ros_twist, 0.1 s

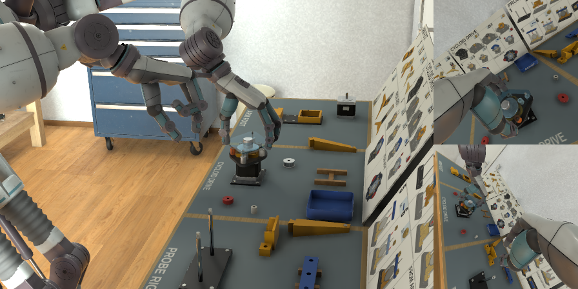R 619 -333 254, 32 -7 -95, 73 65 19, 10, tips 21 36 153, 24 79 155, 9 55 93. L 681 -3 104, -1 0 -100, -100 1 1, 88, tips 21 -4 153, 34 -112 155, 9 -112 154. Base. Camera 950 -1467 691, -21 90 -37, 98 22 -4

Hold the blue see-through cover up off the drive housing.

right_twist: {linear: {x: 0.000, y: 0.000, z: 0.000}, angular: {x: 0.00, y: 0.00, z: 0.00}}
right_gripper: {position: 0.011}
right_thumb: {thumb_x: 0.000, thumb_y: 0.000, thumb_z: 0.000}
right_index: {index_x: 0.000, index_y: 0.000, index_z: 0.000}
right_middle: {middle_x: 0.000, middle_y: 0.000, middle_z: 0.000}
left_twist: {linear: {x: 0.001, y: 0.001, z: 0.037}, angular: {x: 0.00, y: 0.00, z: 0.00}}
left_gripper: {position: 0.073}
left_thumb: {thumb_x: 0.000, thumb_y: 0.000, thumb_z: 0.000}
left_index: {index_x: 0.000, index_y: 0.000, index_z: 0.000}
left_middle: {middle_x: 0.000, middle_y: 0.000, middle_z: 0.000}
cmd_vel: {linear: {x: 0.000, y: 0.000}, angular: {z: 0.00}}
